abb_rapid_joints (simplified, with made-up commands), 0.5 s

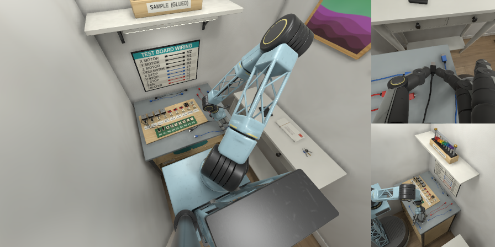R joints 55 51 35 134 -101 64 -99, 420 -335 62, -16 -60 -78, -97 24 1, 10, tips 0 -18 175, 30 107 171, 0 15 178, -30 94 176. Torso joints 613. Base. Camera 5 177 901, 50 -20 -84, -37 -93 0
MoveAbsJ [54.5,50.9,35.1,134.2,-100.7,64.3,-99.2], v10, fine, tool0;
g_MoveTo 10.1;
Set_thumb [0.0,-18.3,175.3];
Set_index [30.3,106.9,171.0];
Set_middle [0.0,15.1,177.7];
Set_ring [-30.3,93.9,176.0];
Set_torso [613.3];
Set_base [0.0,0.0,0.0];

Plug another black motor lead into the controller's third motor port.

MoveAbsJ [52.0,41.5,41.8,139.3,-91.2,66.8,-104.2], v200, fine, tool0;
g_MoveTo 0.0;
Set_thumb [0.0,-5.2,170.2];
Set_index [30.3,107.9,170.0];
Set_middle [0.0,-5.2,168.4];
Set_ring [-30.3,94.1,175.8];
Set_base [0.1,0.0,0.0];
